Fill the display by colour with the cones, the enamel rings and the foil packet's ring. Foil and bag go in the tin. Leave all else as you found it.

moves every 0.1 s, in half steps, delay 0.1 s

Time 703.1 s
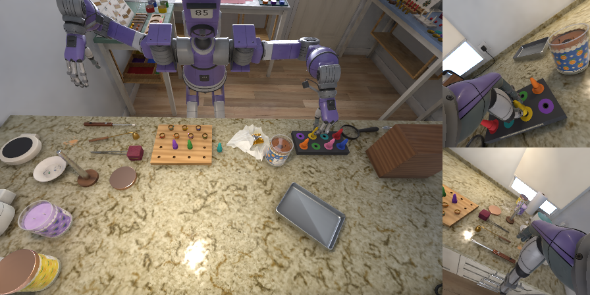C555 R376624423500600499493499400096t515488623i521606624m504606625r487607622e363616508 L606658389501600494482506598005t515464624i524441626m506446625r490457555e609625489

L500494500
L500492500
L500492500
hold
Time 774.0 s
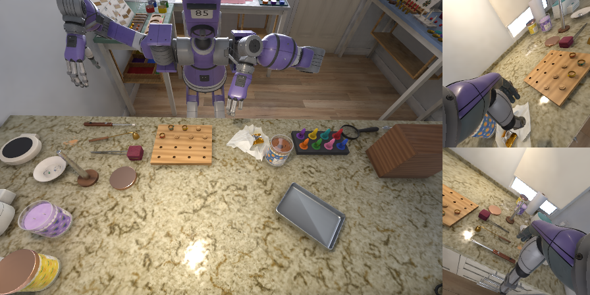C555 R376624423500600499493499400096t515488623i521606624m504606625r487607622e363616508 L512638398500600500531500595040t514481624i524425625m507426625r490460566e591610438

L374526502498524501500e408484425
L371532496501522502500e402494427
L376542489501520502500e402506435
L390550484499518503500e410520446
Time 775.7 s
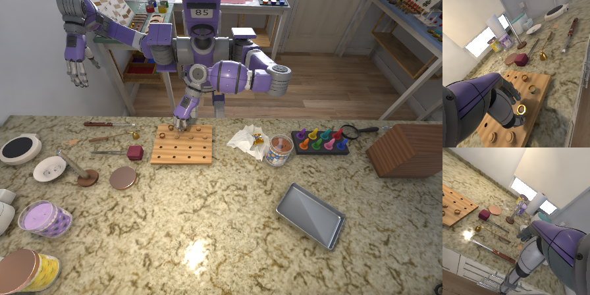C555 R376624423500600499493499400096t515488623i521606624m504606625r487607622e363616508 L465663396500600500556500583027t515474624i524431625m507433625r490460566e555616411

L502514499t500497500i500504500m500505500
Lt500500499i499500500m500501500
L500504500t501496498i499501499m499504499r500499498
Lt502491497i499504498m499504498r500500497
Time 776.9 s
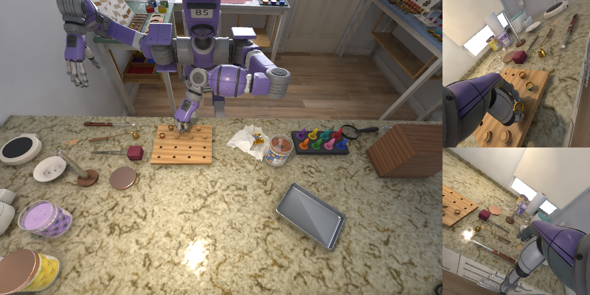C555 R376624423500600499493499400096t515488623i521606624m504606625r487607622e363616508 L465666396500600500556500583014t515468624i523438625m506441625r490460559e556618411

L504460500500498500500
L529448498500492500500
L556444495501486502500r500499499e548466526
L590452495501478502500e574472540
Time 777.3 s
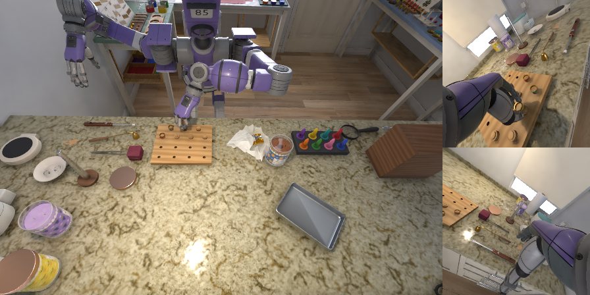C555 R376624423500600499493499400096t515488623i521606624m504606625r487607622e363616508 L468659395500600499554500584014t515468624i523437625m506441625r490459557e557614412

L614464493502474499500e591486551
L628470493501470497500i499507498r500499499e596496560
L632476493502466499500e594500570
L632482493500462500500e588504576
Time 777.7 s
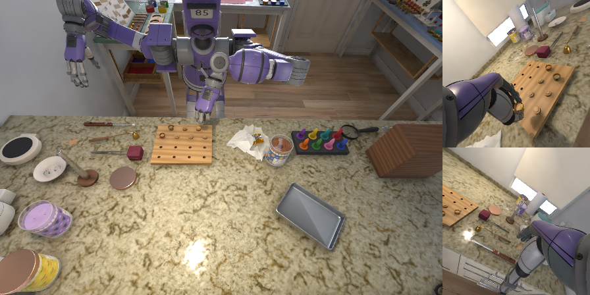C555 R376624423500600499493499400096t515488623i521606624m504606625r487607622e363616508 L490650394500600500538500592014t515468624i523437625m506441625r490458556e575611423

L634488492499462498500e578510578
L632492493501462497500e569516579
L635494494502460499500e565522583
L630494494500458500500e551518579
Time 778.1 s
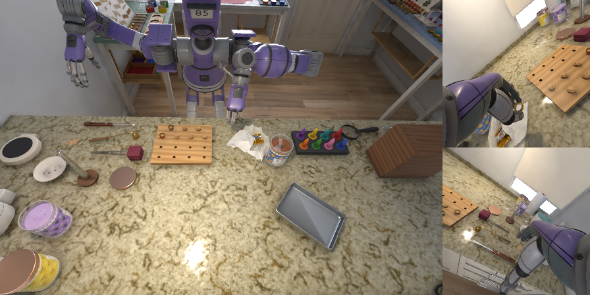C555 R376624423500600499493499400096t515488623i521606624m504606625r487607622e363616508 L518647392500600500512501599014t515468624i524437625m506441625r490457556e593613440

L630494494501458497500
L630498494501458497500
L628502493500460500500
L630502494500460500500
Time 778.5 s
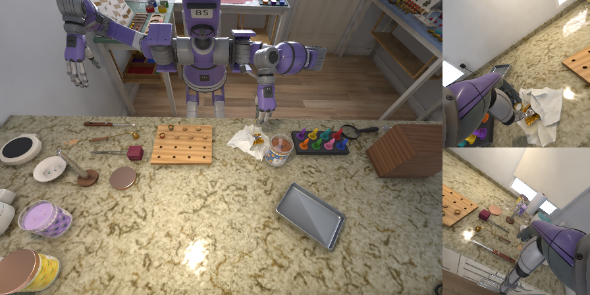C555 R376624423500600499493499400096t515488623i521606624m504606625r487607622e363616508 L546646391500600500482500598014t515468624i524437625m506441625r490457556e603617456

L631502496501462497500
L632502493501464497500
L632504488499466498500
L623506489499470498500
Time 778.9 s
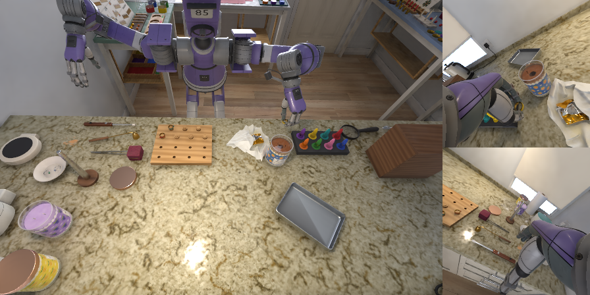C555 R376624423500600499493499400096t515488623i521606624m504606625r487607622e363616508 L574647390499600500455500589014t515468624i524437625m506442625r490457556e607622469

L612508493499474498500
L595510495499480498500
L579512494499486498500
L553514497499490498500
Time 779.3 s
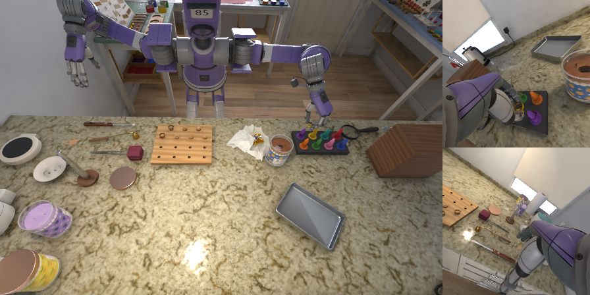C555 R376624423500600499493499400096t515488623i521606624m504606625r487607622e363616508 L598648388499600500439500579014t515468624i524437625m506442625r490457556e609625475

L529516498
L511510499t500490497m500502500
hold
L500500500
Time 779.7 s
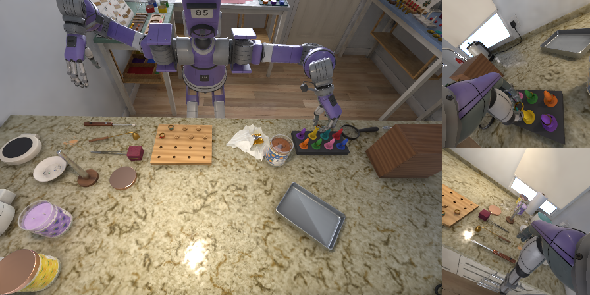C555 R376624423500600499493499400096t515488623i521606624m504606625r487607622e363616508 L606651388500600500435500576014t515468624i524437625m506441625r490457556e609626477

hold
hold
L501504502
L502508504
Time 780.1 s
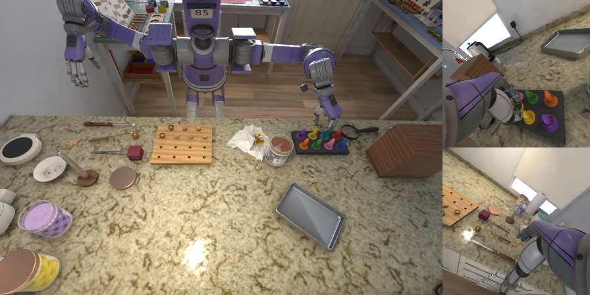C555 R376624423500600499493499400096t515488623i521606624m504606625r487607622e363616508 L606651388500600499435501576014t514468624i524437625m506441626r490457556e609626477

L502512504
L502516504
L501522502
L501524502t502491497m500503498
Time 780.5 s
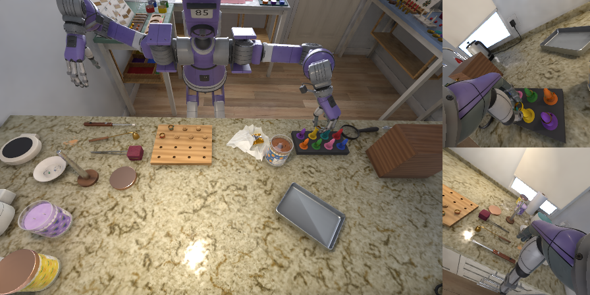C555 R376624423500600499493499400096t515488623i521606624m504606625r487607622e363616508 L606653389500600500435501576014t514468624i524437625m506441626r490457556e609626478

L501526502
L500526500
L500520500
L500514500
